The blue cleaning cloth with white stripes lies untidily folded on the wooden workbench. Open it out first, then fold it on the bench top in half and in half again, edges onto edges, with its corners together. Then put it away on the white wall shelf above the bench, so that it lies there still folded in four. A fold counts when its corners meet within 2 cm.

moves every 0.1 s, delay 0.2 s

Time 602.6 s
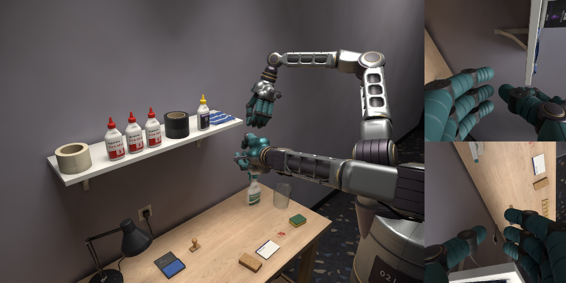C525 R555644622468594488536501407032t500469732i537529734m500529734r463528735e682562580 L538653546474534590491406533008t500521732i537485735m500485735r463485735e610590372

R502498499
hold
hold
R502499501
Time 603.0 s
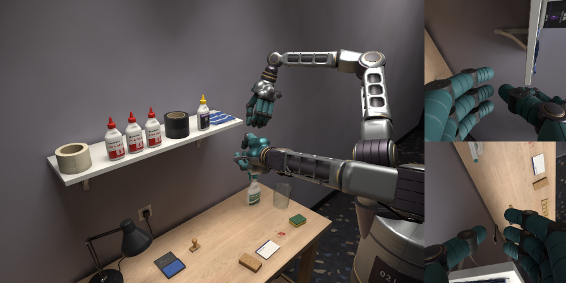C525 R555643621468594488536500407032t500469732i537529734m500529734r463528735e682562580 L538653545474534590491406533008t500521732i537485735m500485735r463485735e610590372

R501500501
hold
R501499500
hold
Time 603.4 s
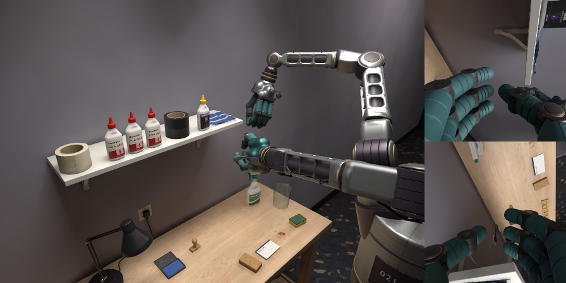C525 R554644622468594488536500407032t500469732i537529734m500529734r463528735e682562580 L538653546473534590491406533008t500521732i537485735m500485735r463485735e610590372

R502498500
R503498500t500498500i500501500m500502500r500502500 L502498499t500501500i500496500m500496500r500496500
R510499496t500492500i500507500m500508500r500508500 L503499495t500506500i500491500m500490500r500491500
R519500492t500487500i500513500m500513500r500513500 L505501489t500512500i500486500m500485500r500486500
R525500489t500483500i500517500m500517500r500517500 L507502485t500516500i500483500m500482500r500483500
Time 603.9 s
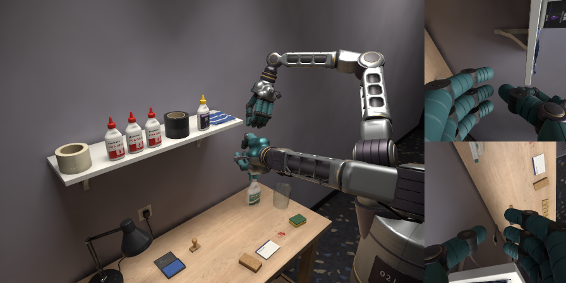C525 R555644622468594488536500407033t500468732i537530734m500530734r463529735e682562580 L538653545473534590491406533010t500521732i537483735m500484735r463483735e610590372

R526499489t500485500i500514500m500514500r500514500 L508501485t500519500i500481500m500482500r500481500
R525500489i500509500 L506501486t500516500i500484500m500484500r500484500
R523501490 L505502487t500511500m500490500
R522502491 L504503487
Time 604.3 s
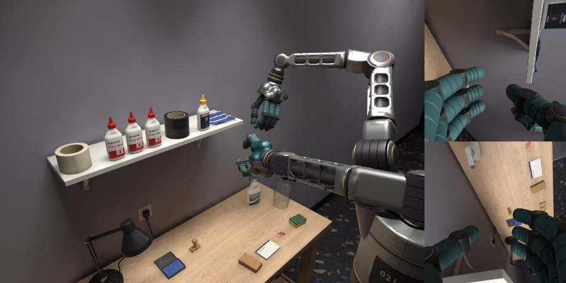C525 R564645618468594489536501407067t500451732i537547735m500547735r463547735e691561576 L540654540473534590491406533047t500538732i537464735m500463735r463463735e612591367

R523501491 L505503486
R524500490 L506502486
R523500490 L506501486
R516499493 L505500491
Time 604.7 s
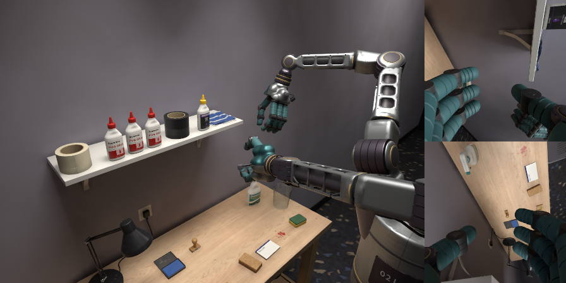C525 R573646614468594489536501407072t500448732i537549735m500549735r463549735e700561572 L541656534473534590491406533062t500546732i537456735m500456735r463456735e614592361

L503499497
hold
R500500501
hold
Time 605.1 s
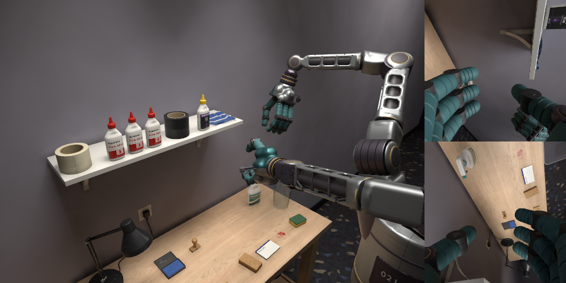C525 R578646612468594489536501407073t500448732i537549735m500549735r463549735e705562569 L542657531473534590491406533062t500546732i537456735m500456735r463456735e615593358

hold
R503497497 L504497497
R503497497
hold
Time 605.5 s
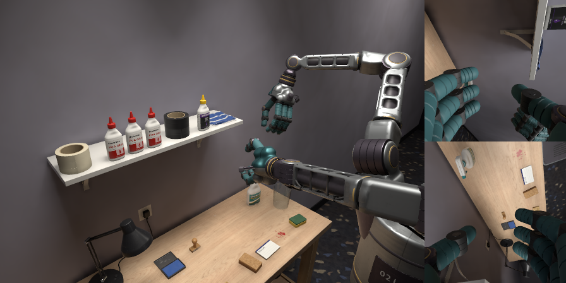C525 R577647612468594488536500407073t500448732i537549735m500549735r463549735e705562570 L542657531474534590491406533062t500546732i537456735m500456735r463456735e615593358

R502498499
hold
hold
hold
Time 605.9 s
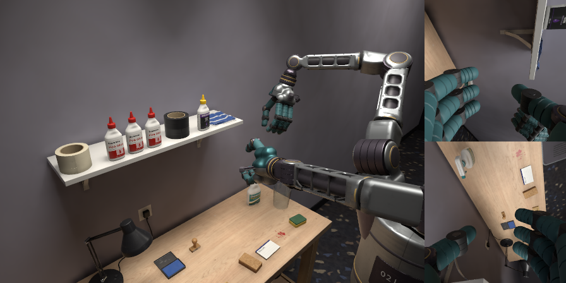C525 R578646611468594488536500407073t500448732i537549735m500549735r463549735e705561569 L542657531473534590491406533062t500546732i537456735m500456735r463456735e615593358

hold
hold
R502499500
hold
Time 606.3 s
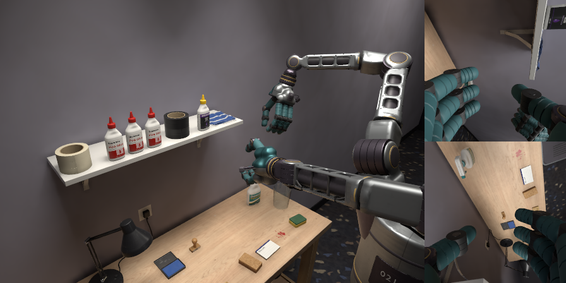C525 R578646611468594488536500407073t500448732i537549735m500549735r463549735e705561569 L542657531474534590491406533062t500546732i537456735m500456735r463456735e615593358

hold
hold
hold
hold
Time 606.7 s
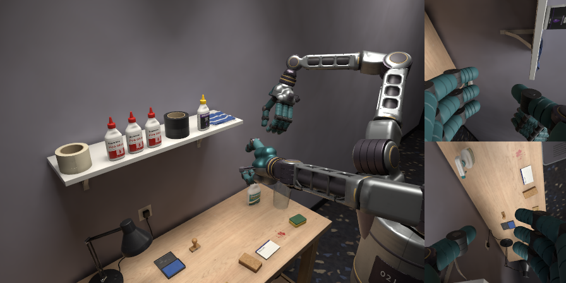C525 R578646611468594488536500407073t500448732i537549735m500549735r463549735e705561570 L542657531474534590491406533062t500546732i537456735m500456735r463456735e615593358

hold
hold
hold
hold
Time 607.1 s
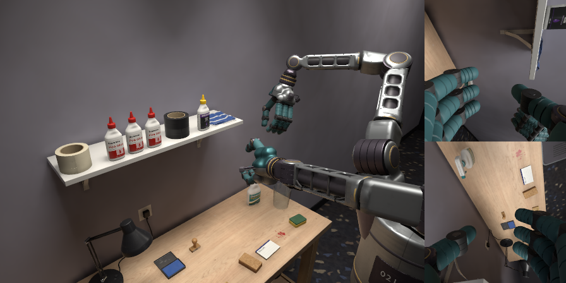C525 R578646611468594488536500407073t500448732i537549735m500549735r463549735e705561569 L542657531474534590491406533062t500546732i537456735m500456735r463456735e615593358

done
